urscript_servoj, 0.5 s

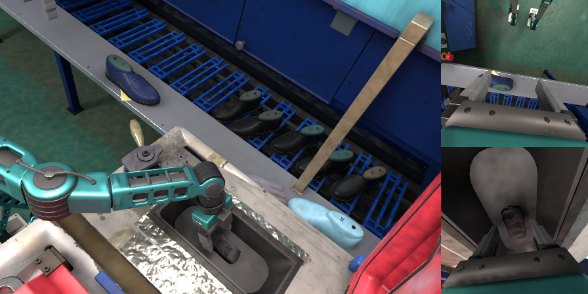R joints 86 81 -93 48 -102 74 -120, 350 -768 93, 0 -33 -94, 100 0 0, 66. L joints 116 2 -79 72 -68 108 -104, 407 -47 353, 0 0 -100, 0 100 0, 94. Torso joints 176. Camera 24 -863 860, 57 27 -78, 61 -77 18
servoj([1.4948, 1.4194, -1.6180, 0.8462, -1.7870, 1.2937, -2.0936]) # right
rq_move(75) # right
servoj([2.0278, 0.0359, -1.3786, 1.2518, -1.1830, 1.8903, -1.8176]) # left
rq_move(0) # left
set_torso([0.176])

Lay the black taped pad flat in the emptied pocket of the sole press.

servoj([1.7083, 1.4532, -1.4794, 0.9763, -1.9803, 1.6045, -2.0939]) # right
